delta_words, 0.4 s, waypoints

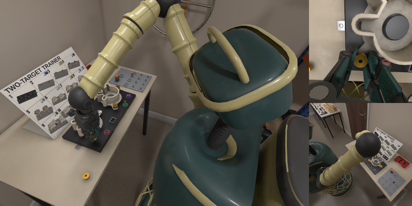R -227 660 430, 0 100 0, 54 0 84, 24. Base. Camera 737, 7 70 71, 100 -9 0

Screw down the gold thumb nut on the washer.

R near 1 cw 7 close 24 B500500500
